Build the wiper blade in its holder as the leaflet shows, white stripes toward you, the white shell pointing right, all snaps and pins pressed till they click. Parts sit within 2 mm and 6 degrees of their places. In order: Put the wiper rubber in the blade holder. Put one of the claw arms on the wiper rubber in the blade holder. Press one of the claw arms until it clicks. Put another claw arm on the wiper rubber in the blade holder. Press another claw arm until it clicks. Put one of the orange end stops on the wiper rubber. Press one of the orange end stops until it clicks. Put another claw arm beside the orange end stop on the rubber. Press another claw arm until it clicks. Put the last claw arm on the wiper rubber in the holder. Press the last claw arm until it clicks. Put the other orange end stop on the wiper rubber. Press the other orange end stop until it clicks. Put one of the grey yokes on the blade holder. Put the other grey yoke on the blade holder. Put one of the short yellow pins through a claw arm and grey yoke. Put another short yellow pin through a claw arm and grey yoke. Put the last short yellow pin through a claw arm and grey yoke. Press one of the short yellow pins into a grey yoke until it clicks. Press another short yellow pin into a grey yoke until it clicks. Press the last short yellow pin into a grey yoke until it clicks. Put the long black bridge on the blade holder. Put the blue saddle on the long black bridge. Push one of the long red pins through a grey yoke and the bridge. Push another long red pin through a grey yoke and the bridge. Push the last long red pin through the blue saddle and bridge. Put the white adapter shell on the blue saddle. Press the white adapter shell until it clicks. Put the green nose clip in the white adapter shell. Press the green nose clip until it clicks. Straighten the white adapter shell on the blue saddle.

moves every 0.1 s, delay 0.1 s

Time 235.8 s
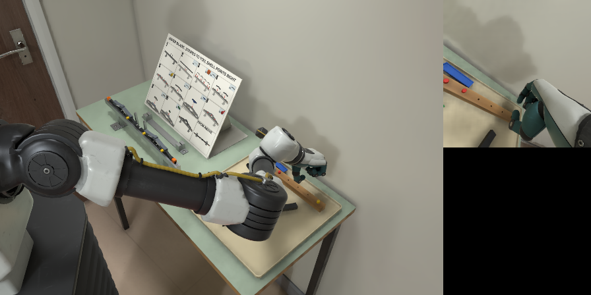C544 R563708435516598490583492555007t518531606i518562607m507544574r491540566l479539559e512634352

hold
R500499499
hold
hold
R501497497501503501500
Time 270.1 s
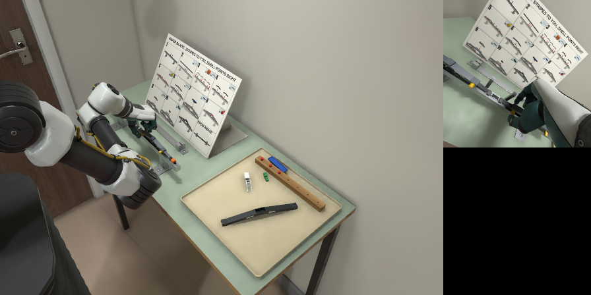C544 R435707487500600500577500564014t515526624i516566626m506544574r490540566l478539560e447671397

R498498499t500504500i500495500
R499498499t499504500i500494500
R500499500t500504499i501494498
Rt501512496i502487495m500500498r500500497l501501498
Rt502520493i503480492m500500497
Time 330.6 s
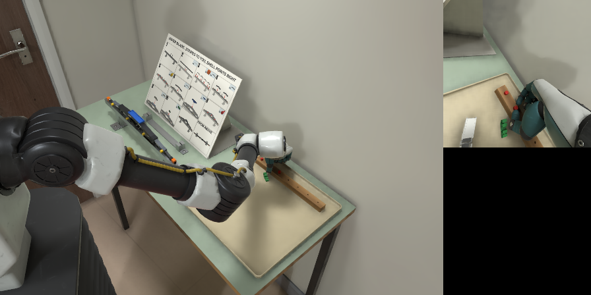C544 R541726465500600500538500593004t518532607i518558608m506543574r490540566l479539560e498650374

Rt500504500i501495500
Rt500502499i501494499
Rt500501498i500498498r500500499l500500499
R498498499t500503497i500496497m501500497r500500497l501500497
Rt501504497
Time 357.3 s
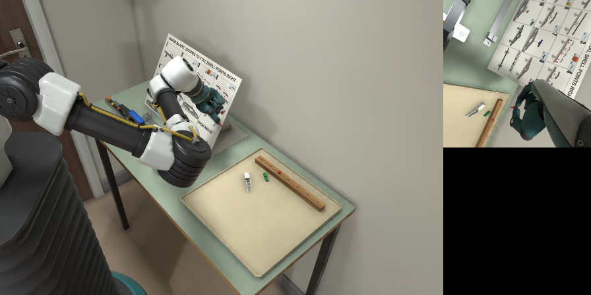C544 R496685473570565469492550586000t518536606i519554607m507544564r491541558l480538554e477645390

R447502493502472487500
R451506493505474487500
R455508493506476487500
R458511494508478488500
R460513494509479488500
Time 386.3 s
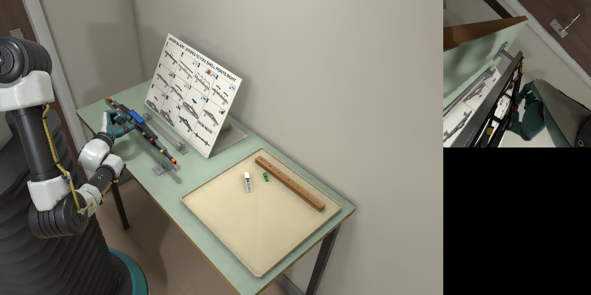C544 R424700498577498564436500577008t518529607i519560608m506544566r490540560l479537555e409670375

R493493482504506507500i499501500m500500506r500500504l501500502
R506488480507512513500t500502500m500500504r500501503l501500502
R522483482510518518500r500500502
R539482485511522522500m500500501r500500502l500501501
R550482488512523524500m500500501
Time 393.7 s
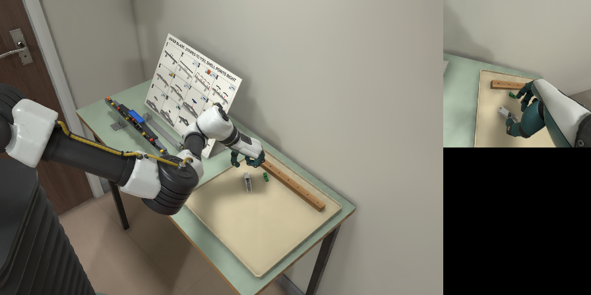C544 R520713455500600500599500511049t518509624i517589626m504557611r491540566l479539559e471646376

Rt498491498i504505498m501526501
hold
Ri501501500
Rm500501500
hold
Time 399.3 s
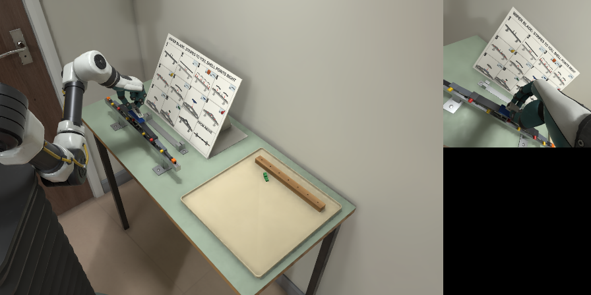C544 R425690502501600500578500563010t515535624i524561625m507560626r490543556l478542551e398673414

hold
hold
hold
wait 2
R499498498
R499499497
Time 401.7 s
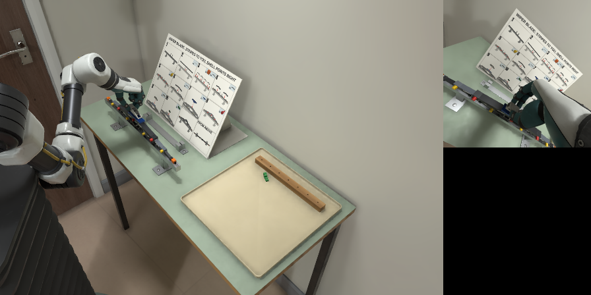C544 R424691502500600500576499565010t515534624i524560625m506559625r490543556l479540553e398674412

R499504499501497499500
hold
hold
hold
R499499499
R499499499500499500500
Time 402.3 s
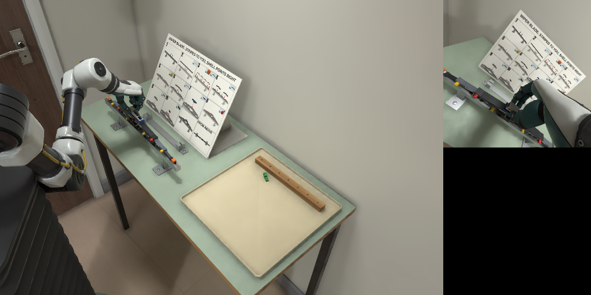C544 R424694502502600502573497568010t515534624i524560625m506559625r490543556l479540553e398675410

R499500499
R500500499
R499501499
R499500499501500501500
hold
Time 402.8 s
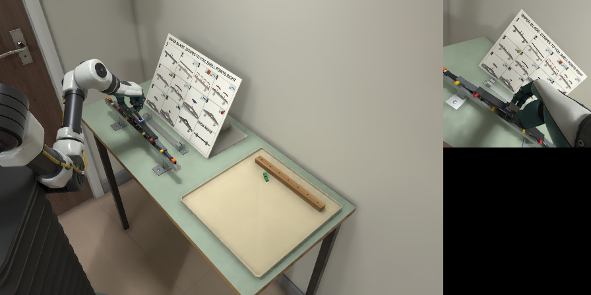C544 R424694502502600501573497569010t515534624i524560625m506559625r490543556l479540553e398675410

hold
R499499499
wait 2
Rt500506498i499497499m500496498l500499500
Rt499500500i500500501m500500501l500500501
Rt500498500i500502500m500502500l500501500
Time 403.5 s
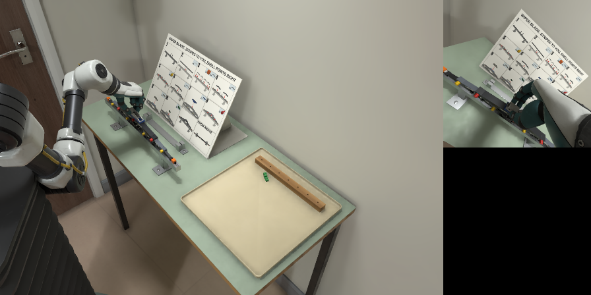C544 R424695502501600502573498569011t515534624i524561625m506559625r490543556l479539553e398675410

Rt500496500i500504500m500504500l500501500
hold
Ri500502500m500504500r500499501l501499501
Rt500498500r500497503l501499503
Rr500498507l500499504
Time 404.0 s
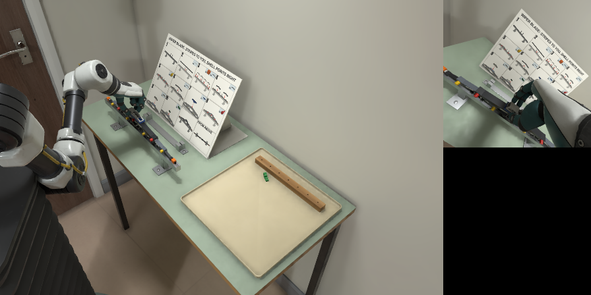C544 R424695502501600502573498569020t515530624i524565625m506564625r490542557l479539554e398675409

R499497499i500501500
R499496499r500500503l500500503
R499492499r500500502
R499487499r500500502
R502485499l501500501
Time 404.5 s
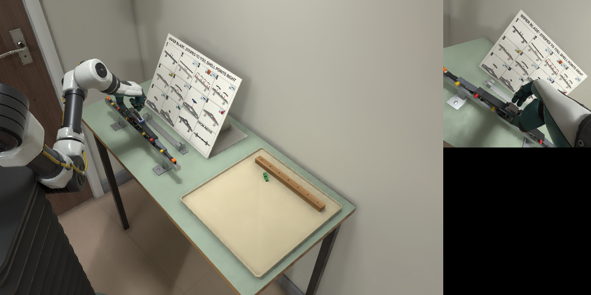C544 R424693502501600502573498569022t515529624i524565625m506565625r490540564l478539558e398675410

R506488499r500500502
R511493499l500500501
R514497498
R513500498
R508503498
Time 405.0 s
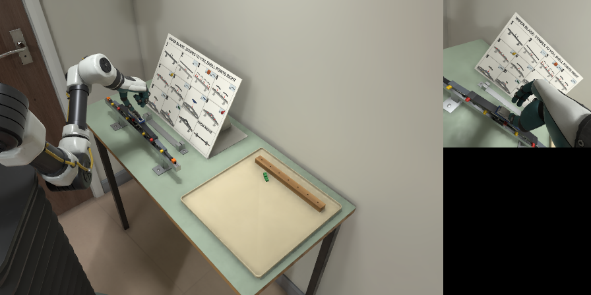C544 R429690502501600502573498569022t515529624i524565625m506565625r490540566l478539560e402675411

R504504499
R501505499
R500506500
R500507500
R500507499
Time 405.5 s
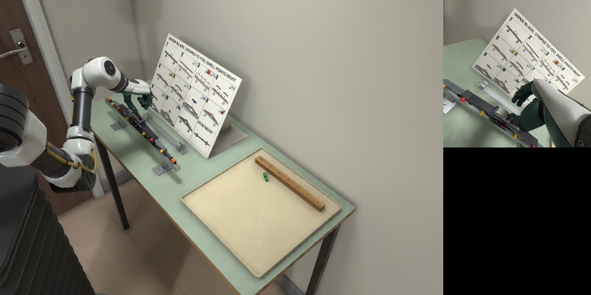C544 R431692502501600503573497569021t515529624i524565625m506565625r490540566l478539560e405675410

R500507499
Rt500498501
hold
hold
R499504499499499499500
R499501499t500497501
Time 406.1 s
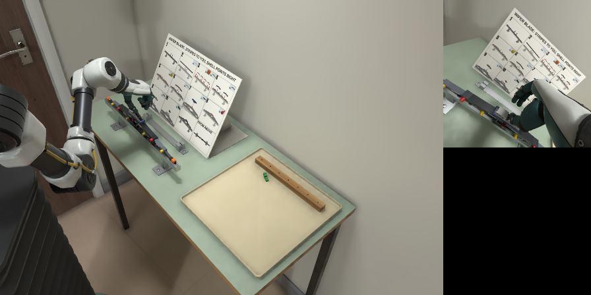C544 R431693502501600503573498569021t515529624i524565625m506565625r490540566l478539560e405675410

R500495499499500499500
R503488498500501500500
R512484494500503500500
R524484487500506500500t499500500
R539492479500508500500t500501500
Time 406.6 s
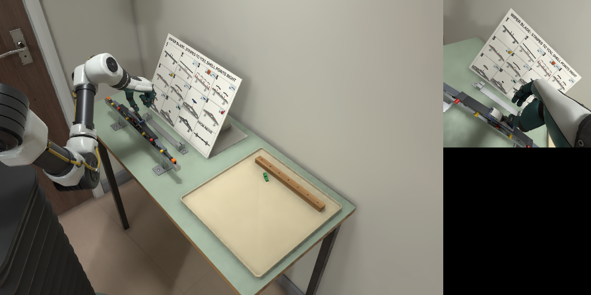C544 R434689501501600502574498567024t515527625i524565625m506565625r490540566l478539560e407675411

R552499472500510500500
R560506469500510500500
R563509468500509500500
R564512468500509500500
R562513469500509500500
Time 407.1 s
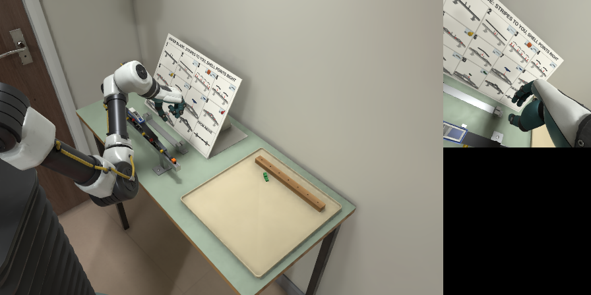C544 R461691487501600501583498555023t515528625i524565625m506565625r490540566l478539560e433673400

R562514469499509500500
R562515469499508500500
R563515469500508500500
R563516470500508500500
R563517470500509500500
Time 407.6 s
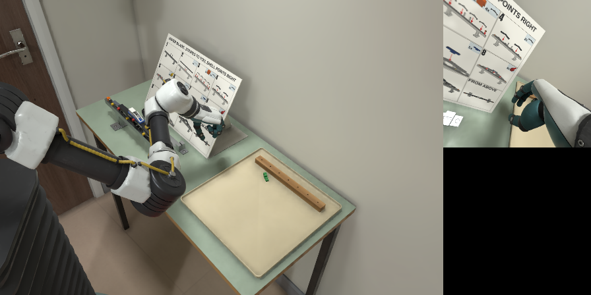C544 R492699472501600501590499543023t515528625i524565625m506565625r490540566l478539560e464656381

R562517471500509500500
R560517472500508500500
R557517473500508500500
R550517476500507500500
R542515479500507500500
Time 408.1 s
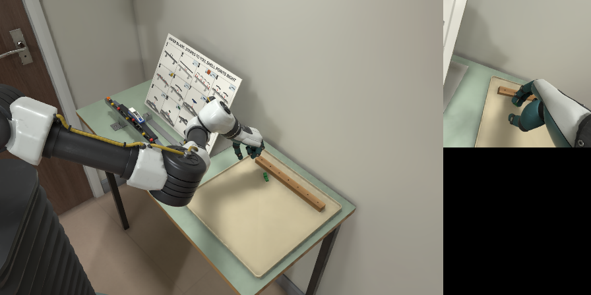C544 R522709459499600500596500530023t515528625i524565625m506565625r490540566l478539560e476638375

R527511486500505499500
R515506492500503499500
R504502497
R500499499
hold
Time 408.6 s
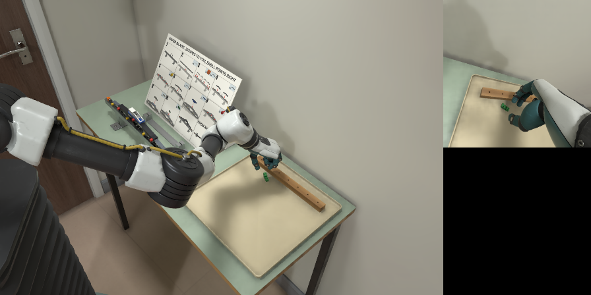C544 R532713454500600501597500524023t515528625i524565625m506565625r490540566l478539560e474641376

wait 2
R499498500
hold
R499497501
hold
R498498500
hold
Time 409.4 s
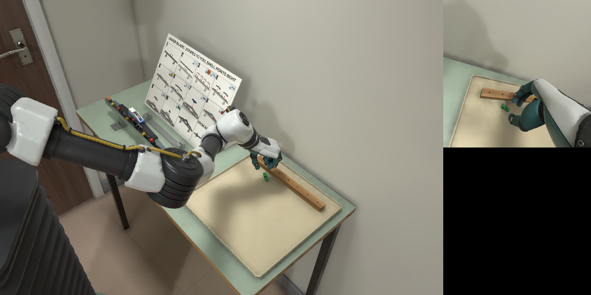C544 R532713454500600500597500524023t515528625i524565625m506565625r490540566l478539560e474642376

hold
Rt500499500i500502501
Rt500491501i499512502m499492494
Rt500477502i497526502m499479476
Rt500467499i496533498m500479459
Rt500470497i493526496m501489463
Ri494514496m501500477
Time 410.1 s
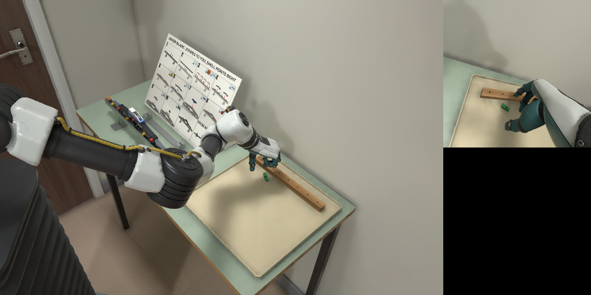C544 R532713454500600500597500524047t515506627i521592627m505544599r490540566l478539560e474642376

Rm500501490
Rm500500495
hold
hold
hold
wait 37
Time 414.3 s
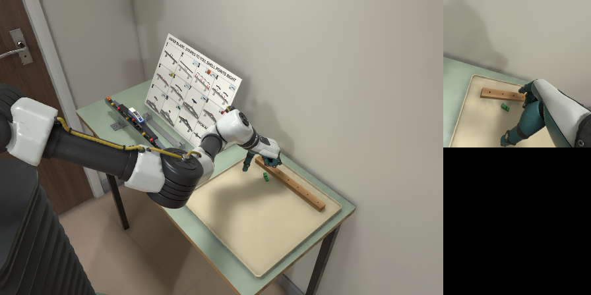C544 R532713454500600500597500524070t515488623i515602625m506543574r490540566l478539560e474642376

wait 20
R499501500t500514502i500492501
R499504500t500518502i500488501
R499508500499501500500t500516501i500490500
R499510500t500511500i500495499
R499513500t500512500i500493499
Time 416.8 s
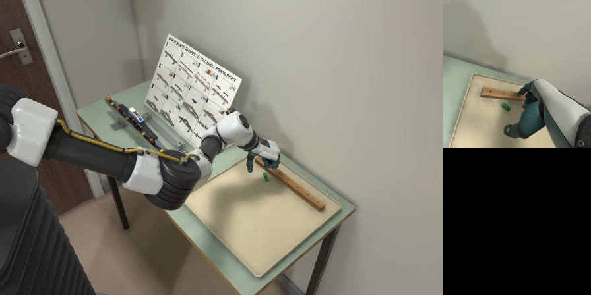C544 R532716454500600500597500523046t515506625i515590626m506543574r490540566l478539560e472644377

R499513500t500513500i500490500
R499512500t500511500i500490500
R498511500t500509500i500489500
R498509500t500508500i500488500
R498506500t500509500i500487500
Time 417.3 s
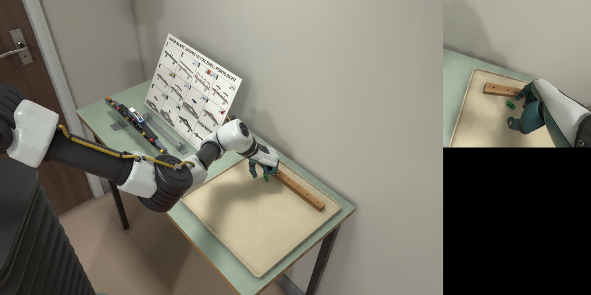C544 R532723454500600500597501523022t515522625i515576626m506543574r490540566l478539560e468651381

R499503499i500490500
Rt501512497i501487497m500500499r500500499l501500499
Rt500504500i500495500m500501500r499500500l501500500
Rt501511496i502488496m500500499r500500499l500500499
Rt503524490i505475489m500500497r500500497l500500498
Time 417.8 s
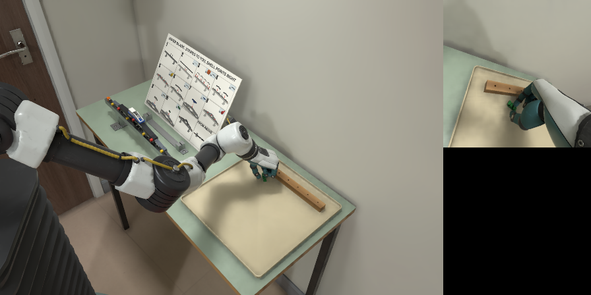C544 R532725454500600500597500523003t515534624i516560625m506544574r490540566l479539559e466653382

Rt499497501i499503501m500500501r500500501l500501500
Rt499491503l500500501
Rr500500502
R499499500
Ri500502500
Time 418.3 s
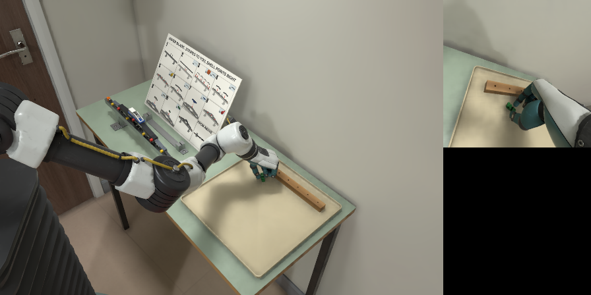C544 R532725454500600500597500523004t515533624i516560625m506544575r490540566l478539560e466653382

R498499500
hold
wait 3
R499499500
hold
hold
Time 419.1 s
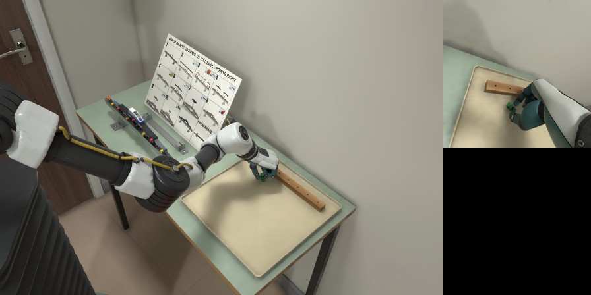C544 R532725454500600500597500523005t515532624i516561625m506544575r490540566l478539560e466653382

hold
R499499499
R499500499
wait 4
R498499499
hold
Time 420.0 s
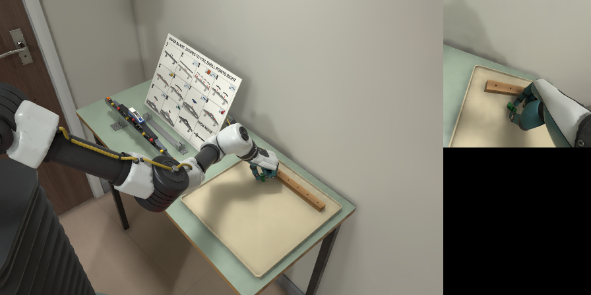C544 R533726454500600500597500523005t515532624i516561625m506544575r490540566l478539560e465653383

hold
hold
R499498497
R499498495
R500498492
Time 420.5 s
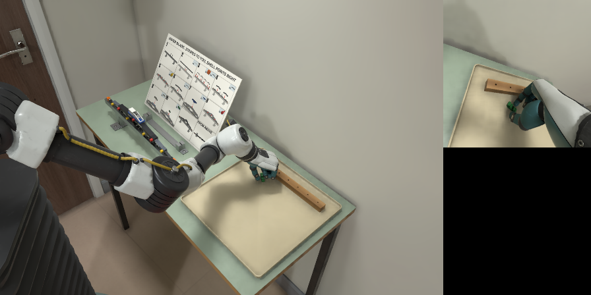C544 R532726454500600500597500523005t515532624i516561625m506544575r490540566l478539560e465653382

R500498490
R500498489
R500498489
R500497490
R500496491
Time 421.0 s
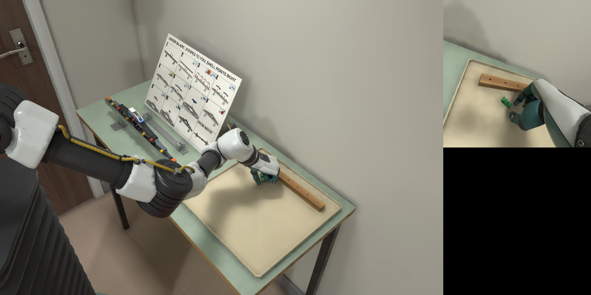C544 R533726449500600500597500523005t515532624i516561625m506544575r490540566l478539560e468651378

R500492494
R499488498
R501482501
R502480503
R506480506
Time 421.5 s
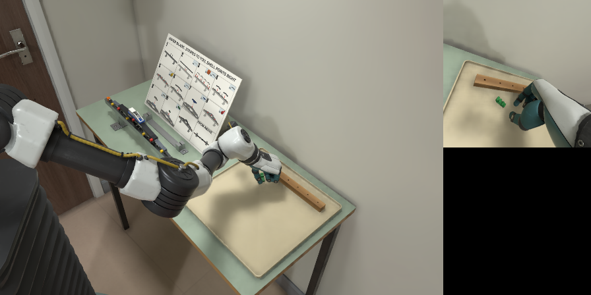C544 R534722447500600500597500523005t515532624i516561625m506544575r490540566l478539560e471646374

R507484507
R505490505
hold
hold
hold
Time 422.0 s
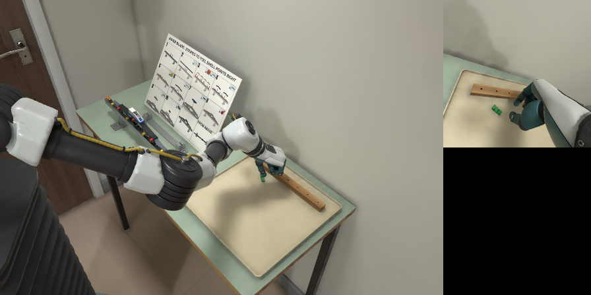C544 R536717449500600500597500523005t515532624i516561625m506544575r490540566l478539560e474642376

R497499503500502500500t500498500i499503500
R495501506500504500500
R492505512500506500500t500498500
R490508515500507499500
R490509515500507499500
R492509511500505500500
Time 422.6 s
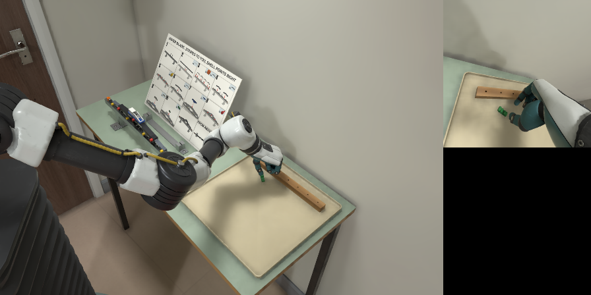C544 R534719453500600500599500516009t515530624i515564625m506544575r490540566l478539560e469649381

R495509505
R497509501
R498509499
R499507500
R498505500
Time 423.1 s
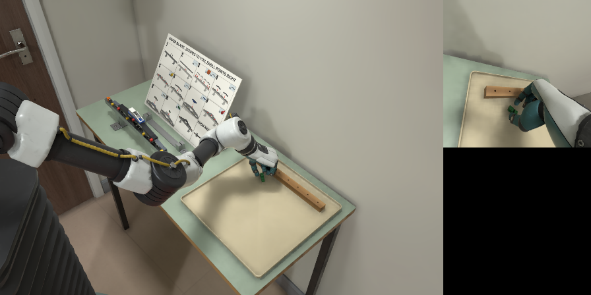C544 R533724456499600500599501512009t515530624i515564625m506544575r490540566l478539560e463655388

R498503500
R499501499
hold
hold
hold
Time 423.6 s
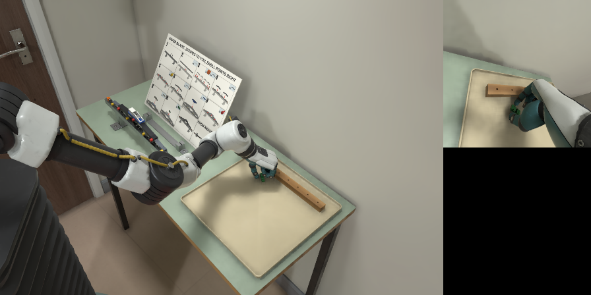C544 R533727456500600500599500512009t515530624i515564625m506544575r490540566l478539560e462656389

Rt500505500i500496500
hold
Ri500496500
Rt500504500i501496500
Rt500504500i501496500
Rt500504500i501495500
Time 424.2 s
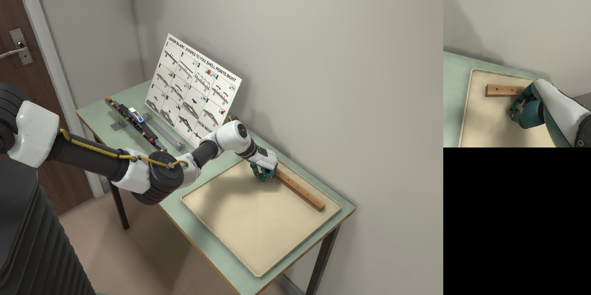C544 R533727456500600500599500512001t515535624i516559626m506544574r490540566l478539560e462656389

Rt500503499i500497499m500500499
R498497500t501507497i501493497m500500497r500500498l501501498
R499494500t501511496i501489496r500500497
R499489499m500500497r500500497l501500497
R497484500m500500497r500500497l500500498
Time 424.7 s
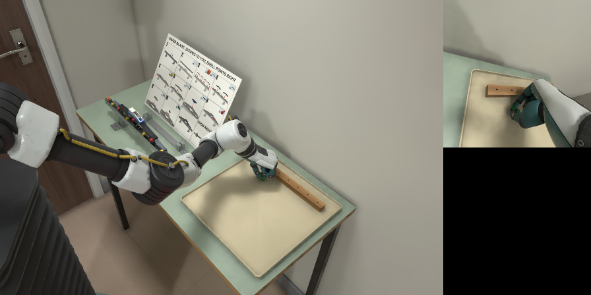C544 R533726457500600500599500512000t515537624i516557625m506544572r490540564l479540558e462656389

R493480502i502490496m500500497r500500497l500500498
R484476506500498500500m500500497r500500497l500500498
R473473512500495500500
R459472518500493500500m500500497r500500497l501501498
R449473523500492500500
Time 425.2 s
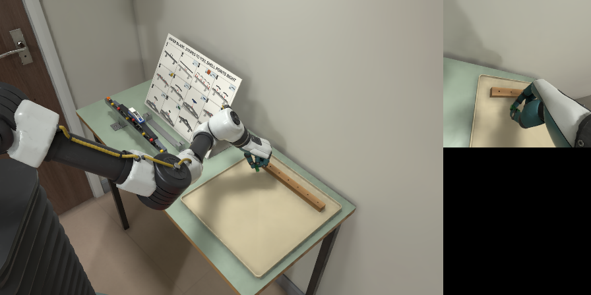C544 R526716460500600500599500516000t515537624i516557625m506544568r490540560l479540554e467652383

R442474525500491500500m500500497r500501498l500501498
R439475527500491500500
R438476528500491500500t502511497m500500497r499501498l500501498
R439477528500491501500
R438478527499491501500
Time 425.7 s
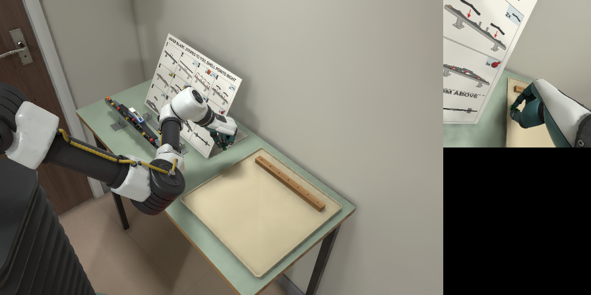C544 R498704472501600500595499530000t515537624i516557625m506544563r490541557l479541552e463656383

R438479526499492501500m500501500r500502499
R436480526500491500500
R435480525500491500500
R436480523500491500500
R436480522500491500500
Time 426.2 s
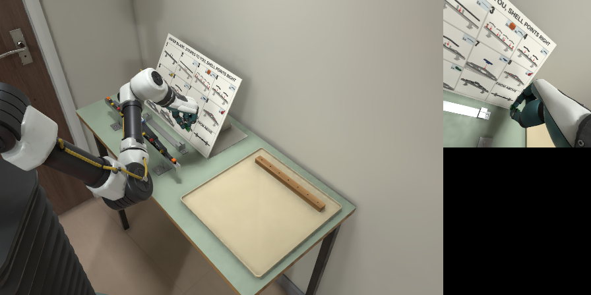C544 R467695485500600500590500543000t515537624i516557625m506545563r490543556l479542551e442670395

R436482520500490500500
R437484518500489500500
R442488514500489500500
R450493511500490500500
R463497507500492501500
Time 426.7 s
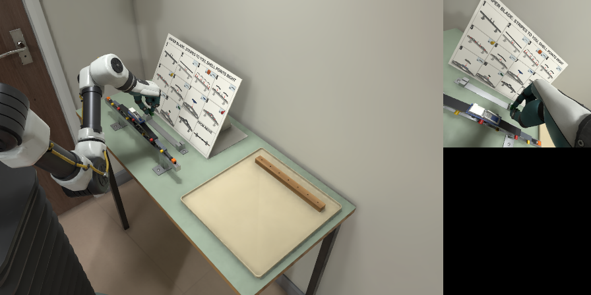C544 R438688494501600500581499558000t515537624i516557625m506545563r490543556l479542551e413676408

R477500503500495501500
R489501501
hold
hold
R499499499
hold
